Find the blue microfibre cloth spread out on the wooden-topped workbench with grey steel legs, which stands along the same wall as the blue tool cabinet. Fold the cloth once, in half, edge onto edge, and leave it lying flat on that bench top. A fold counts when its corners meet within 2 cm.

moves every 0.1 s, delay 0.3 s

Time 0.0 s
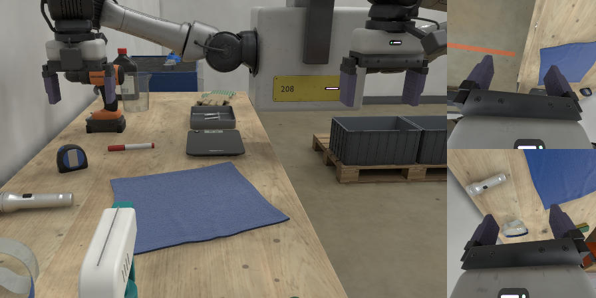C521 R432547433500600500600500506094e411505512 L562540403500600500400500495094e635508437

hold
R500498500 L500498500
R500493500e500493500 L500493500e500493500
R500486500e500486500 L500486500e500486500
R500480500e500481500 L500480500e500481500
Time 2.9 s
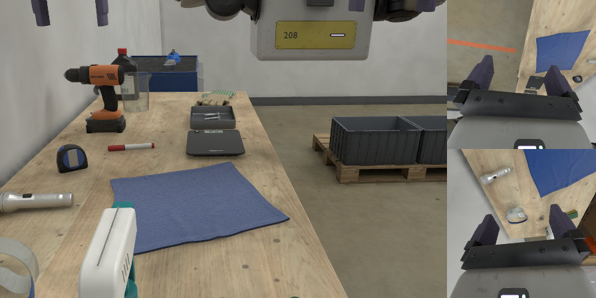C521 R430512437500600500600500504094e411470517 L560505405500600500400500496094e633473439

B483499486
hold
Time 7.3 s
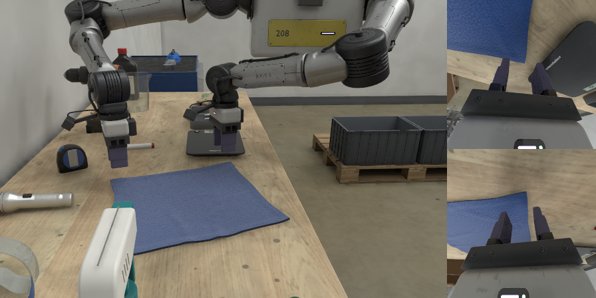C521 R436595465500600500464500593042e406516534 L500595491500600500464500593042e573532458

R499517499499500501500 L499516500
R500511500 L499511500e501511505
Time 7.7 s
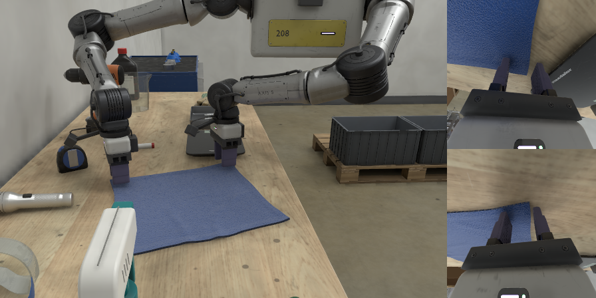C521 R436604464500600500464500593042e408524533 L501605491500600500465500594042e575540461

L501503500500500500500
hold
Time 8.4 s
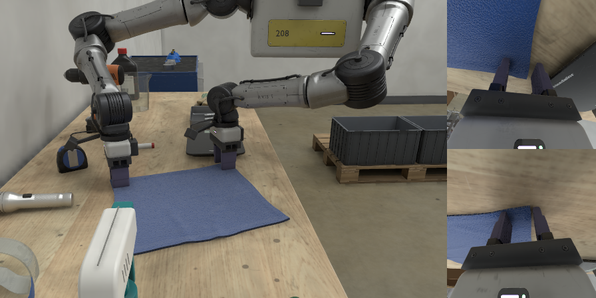C521 R437605464500600499465501594042e408525533 L501605491500600499464501593042e575541462

R501502499501500500490 L502502498
R501502499501500500490 L502502498500500500490
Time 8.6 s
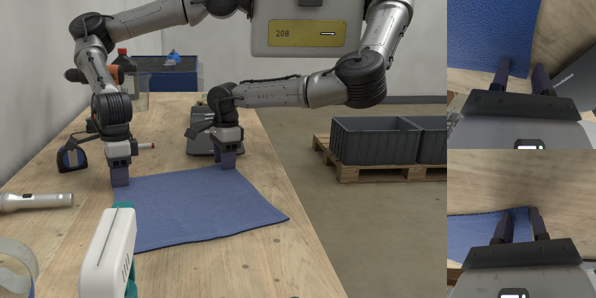C521 R437605464500600499464501593026e408525533 L501605490500600499464500593039e575541461

R502502498501500500493 L502502498500500500492
R502502498500500500495 L502502497501500500492
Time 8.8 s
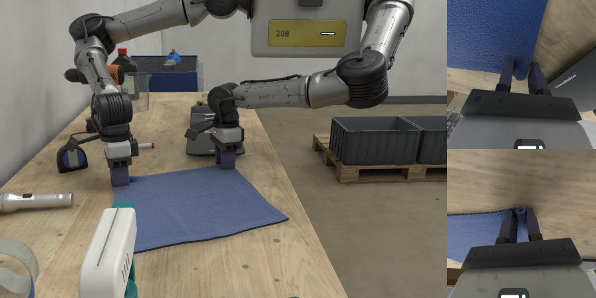C521 R437605463500600499464501593016e408526532 L501605489500600500464500593021e576541461

R502502497500500500500 L503502496501500500492
L503502497500500500494
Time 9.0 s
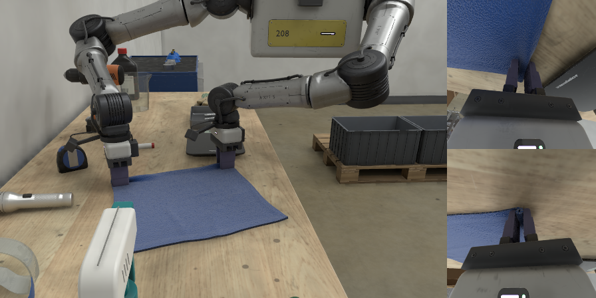C521 R437605462500600499464501593009e409527532 L501605489500600499464501593015e576541461

R501502499
hold
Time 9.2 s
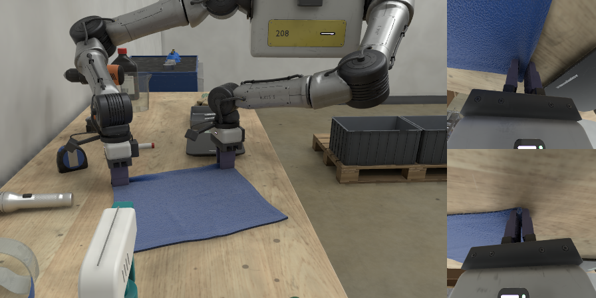C521 R437605462500600499464501593007e409527532 L501605488500600500464500593009e577541461

R501502499 L502502499
R501501499 L502501499
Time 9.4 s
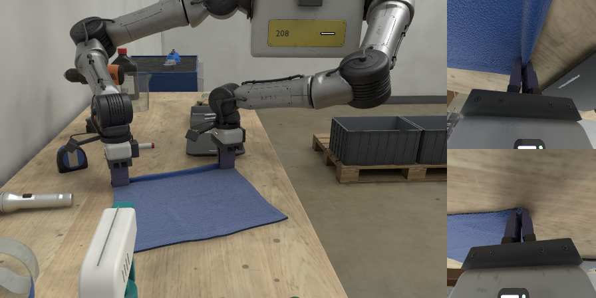C521 R438605461500600499464500593007e409528531 L502605488499600500465500593007e577541460

R502496499 L502495498
R502489498 L502488498
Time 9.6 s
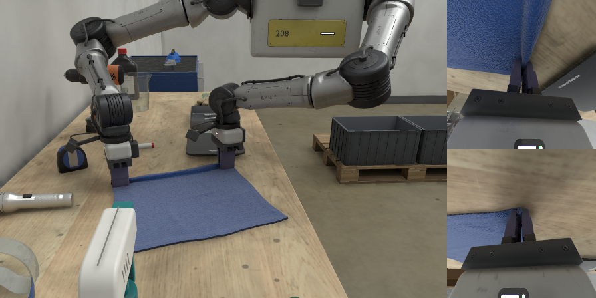C521 R438605461500600500464500593007e409528531 L502605488499600500465500593007e577541460

R502481495501500500500 L502481496501500500500
R502476493502500501500 L502477493502500501500
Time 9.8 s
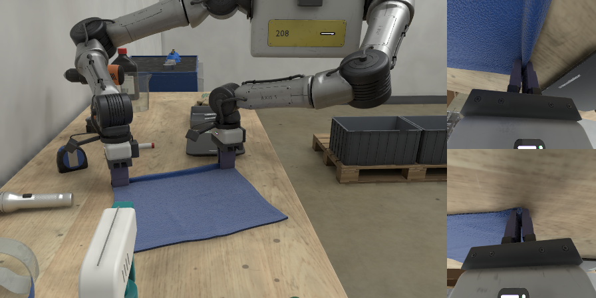C521 R438605461500600500464500593005e409528531 L502604488500600500464500593007e577541460

R504475489502500501500 L504476488502500501500
R505477486503500501490 L506478486503500500500
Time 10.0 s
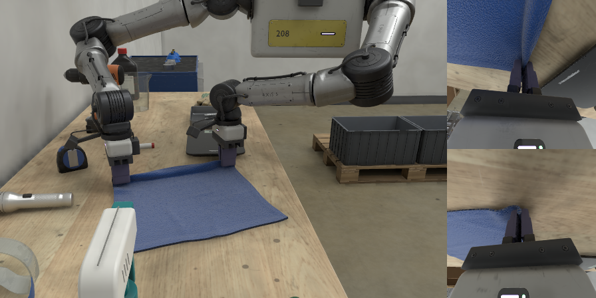C521 R438601460500600500464500593005e409526531 L502600487500600501464499593007e578539459

R504486491 L504486491
R501496497 L501496497501500500490
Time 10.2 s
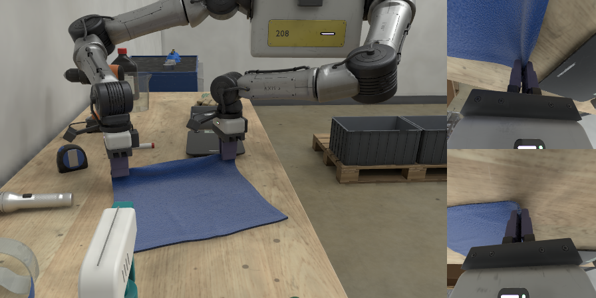C521 R439595458499600502464498593005e409526529 L503595484499600502464497593007e580537457

hold
L500500501
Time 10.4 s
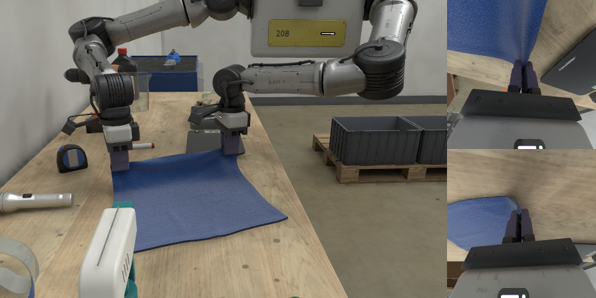C521 R440591455498600504464496593005e409527527 L504592482499600504464496593006e582535455

hold
hold
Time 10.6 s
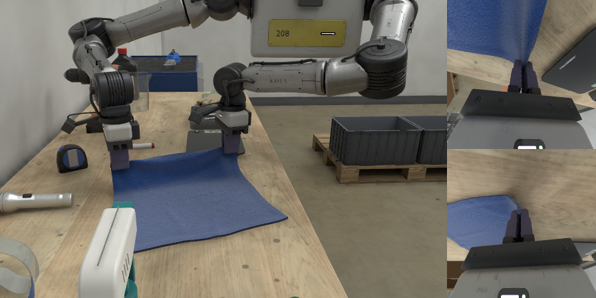C521 R440592456498600504464496593004e409527527 L504592482499600504465495593006e582535455

R500500500
hold
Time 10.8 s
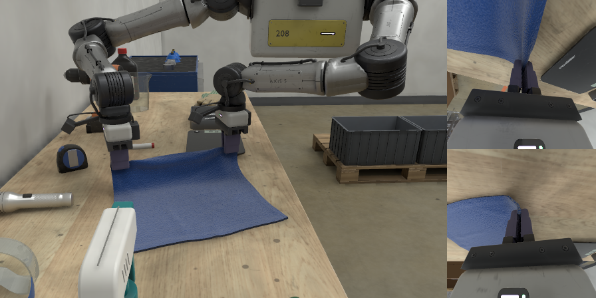C521 R440592456498600504464496593004e409527527 L504591482499600504465495593005e582535455

hold
R504488487503500501500 L505489487502500501500
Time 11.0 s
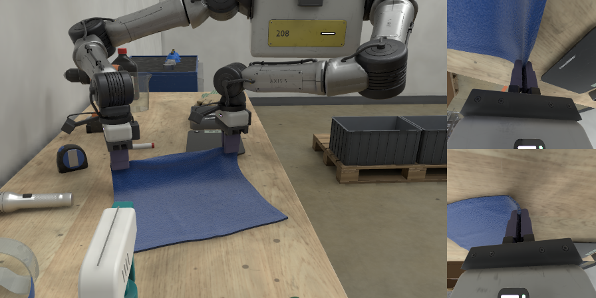C521 R440592456498600504464496593004e409527527 L504591482498600504465495593005e582535455

R509477474505500502500 L509478474505500502500
R514476464506500503500 L513476464506500503500e525486486
R514481463507500503500 L514481463507500503500
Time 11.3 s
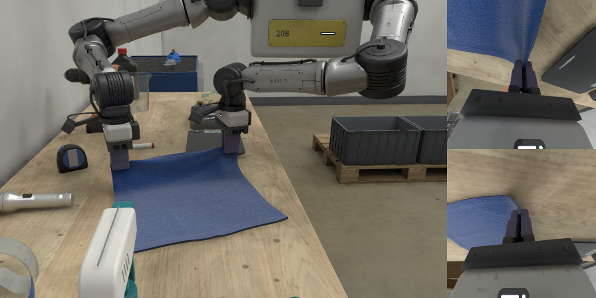C521 R440591455498600505465495593004e410529525 L504591482498600505465495593005e584534454

R514487462508500503500 L514487463508500503500
R514493461508500503500e524507450 L515493461508500502500
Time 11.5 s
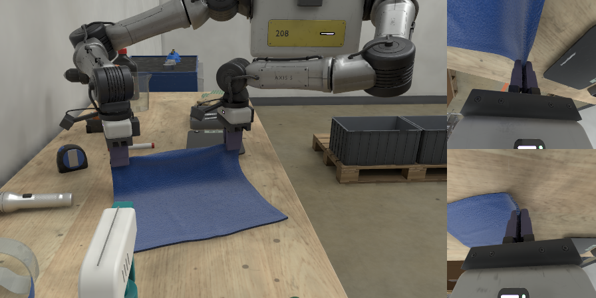C521 R443585448497600508465491593004e414534517 L507585475496600509465490593004e589531451

R515498460507500503500e521493450 L515498460507500502500
R514503460507500503500e522487451 L514503460506500503500
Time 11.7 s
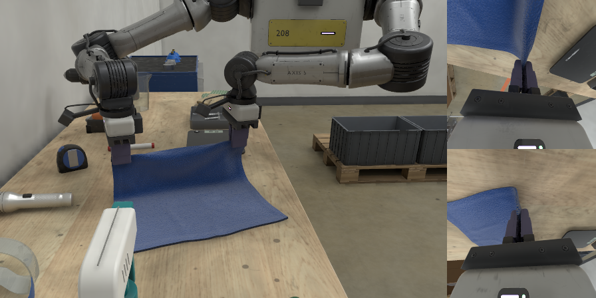C521 R446582440495599514465485592004e419539507 L510582467494599514465484592004e595530449

R514510461506500503500e526488453 L514510462506500503500
R514515463505500503500e531495458 L515516463506500502500
